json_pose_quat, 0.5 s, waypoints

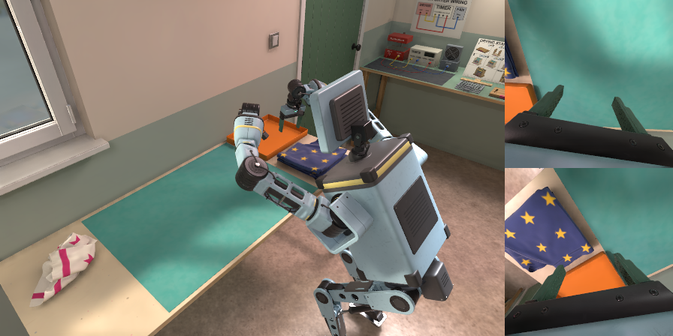R 579 -135 253, 14 1 -99, 34 94 5, 90. L 584 166 254, 14 0 -99, 17 98 2, 90. Base. Camera -313 1089 1091, 56 -59 -58, -74 -67 -2
{"right": {"position": [0.579, -0.135, 0.253], "rotation": [0.066, 0.174, 0.982, 0.015], "gripper": 0.090}, "left": {"position": [0.584, 0.166, 0.254], "rotation": [0.068, 0.088, 0.994, 0.005], "gripper": 0.090}, "base": [0.000, 0.000, 0.000]}

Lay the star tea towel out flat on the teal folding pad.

{"left": {"position": [0.583, 0.167, 0.254], "rotation": [0.066, 0.091, 0.994, 0.005]}, "base": [0.014, 0.081, 0.002]}
